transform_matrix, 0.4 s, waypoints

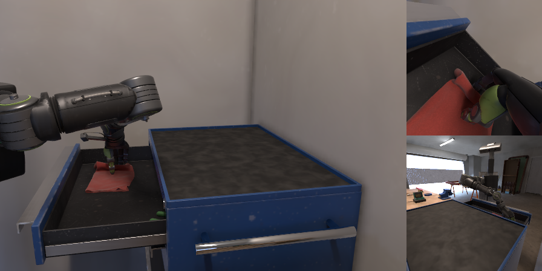R 494 66 18, 0 -1 -100, 71 71 -1, 41, tips 16 21 114, 25 77 114, 6 80 114, -11 80 111, -28 80 98. Camera -303 -831 428, 81 53 -25, 54 -84 0
matrix: -0.706 0.708 -0.003 0.494 0.708 0.706 -0.008 0.066 -0.004 -0.007 -1.000 0.018; gripper: 0.041; thumb: 0.016 0.021 0.114; index: 0.025 0.077 0.114; middle: 0.006 0.080 0.114; ring: -0.011 0.080 0.111; little: -0.028 0.080 0.098

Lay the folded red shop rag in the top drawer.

matrix: -0.706 0.708 -0.003 0.500 0.708 0.706 -0.008 0.069 -0.004 -0.008 -1.000 0.064; index: 0.025 0.079 0.114; middle: 0.007 0.079 0.114
